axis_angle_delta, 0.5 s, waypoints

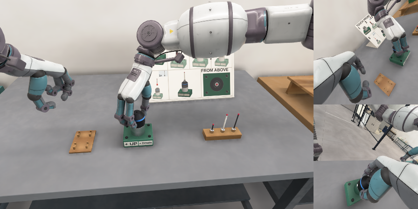R 753 56 948, 0 -1 -100, -42 91 -1, 40, tips 21 26 153, 34 87 155, 9 87 154. L 839 268 1015, 0 0 -100, -68 73 0, 13, tips 24 -35 133, 26 -82 136, 9 -55 93. Camera 298 224 1343, 72 -38 -58, -46 -89 1

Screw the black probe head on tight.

right position: 0.0 0.0 0.0; rotation: 0.07 -0.03 -1.00 11.1; gripper: 2.5; thumb: 0.5 3.3 -0.9; index: -0.3 -1.7 -0.4; middle: -0.1 -1.5 -0.5
left position: 0.0 0.1 0.0; thumb: 0.0 0.1 0.0; middle: -0.1 0.0 0.0
